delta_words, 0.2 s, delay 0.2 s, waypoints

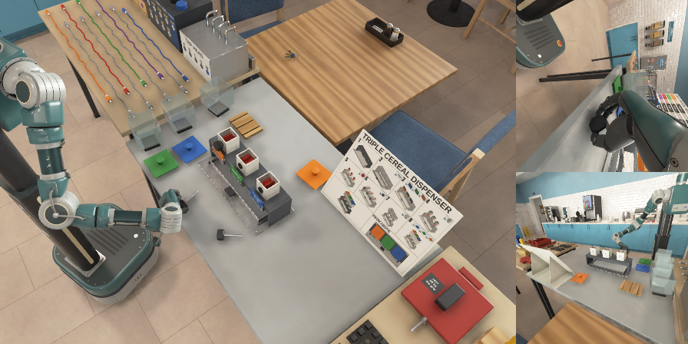R -284 1298 771, 40 79 47, -76 1 65, 34, tips 15 21 125, 24 70 126, 6 70 126, -10 41 66, -22 39 60. Base. Camera 1320, 0 82 58, 100 0 0

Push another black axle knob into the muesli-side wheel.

R up 6 close 17t505542482i497478492m499479491r500500496l501501496 B500500500
